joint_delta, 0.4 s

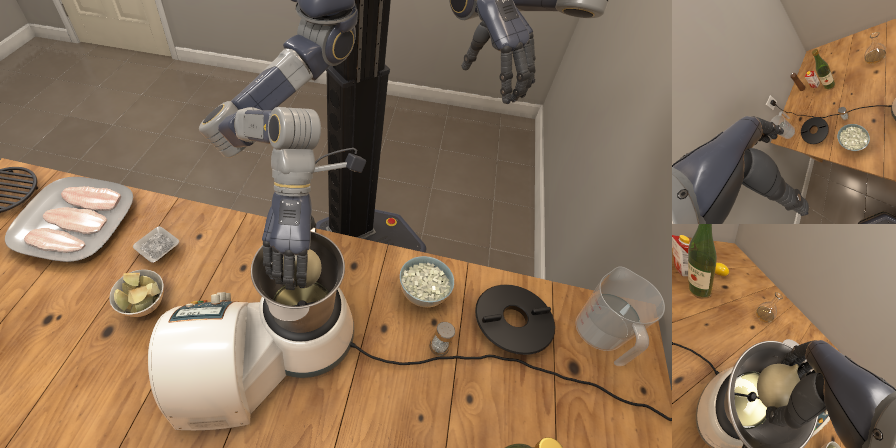R joints 74 70 -58 93 45 -90 34, 496 -488 263, 0 0 -100, 83 -56 0, 63, tips 15 8 124, 21 85 126, 4 87 125, -12 82 122, -28 84 109. L joints -1 114 -63 84 72 -115 78, 424 -62 459, 0 0 -100, -100 0 0, 96, tips 15 12 123, 21 -106 124, 4 -106 125, -13 -107 122, -28 -104 102. Torso joints 664. Camera 927 -659 926, -56 31 -77, 49 87 0

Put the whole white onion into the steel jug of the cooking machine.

R527422440507441569499485t501521498i499486499m501491499r500500500 L501499500502500500501500 T501
